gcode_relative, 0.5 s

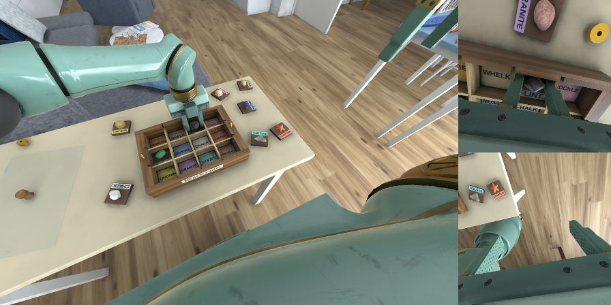R 336 -461 1085, 0 0 -100, 0 -100 0, 110. L 541 -55 836, 0 0 -100, 1 -100 0, 35. Base. Camera 184 -27 1229, 46 -20 -86, -40 -92 0

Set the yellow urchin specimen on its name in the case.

T2 G91 G1 X3.6 Y6.7 Z40.7 A0.0 B0.0 C8.7 S35.4
